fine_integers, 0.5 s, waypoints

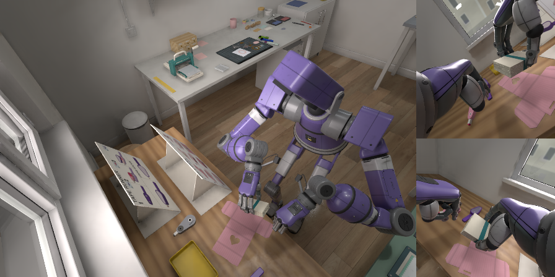R 512 -8 168, 16 33 -93, 97 11 21, 49, tips 15 10 124, 21 75 125, 4 75 125, -13 75 121. L 522 95 142, 33 -10 -94, -90 28 -34, 0, tips 21 -44 80, 18 -48 124, 6 -44 74, -10 -40 66. Base. Camera 896 188 1001, -47 -50 -73, -66 74 -9
51245,-806,16823,-19509,-22683,-5527,4929,1493,1039,12435,2082,7469,12545,396,7467,12499,-1262,7480,12107,52187,9517,14219,-17260,23356,-4127,0,2134,-4401,8022,1752,-4758,12449,587,-4382,7424,-1006,-3996,6643,0,0,0

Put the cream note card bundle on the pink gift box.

51668,-3721,7799,-19607,-22241,-4339,3403,1623,3626,12030,2020,5910,12219,418,6703,12299,-1250,7372,12081,52188,9516,14245,-17259,23353,-4127,0,2129,-4391,7991,1671,-4753,12421,590,-4380,7410,-1016,-4010,6563,-7,-23,0
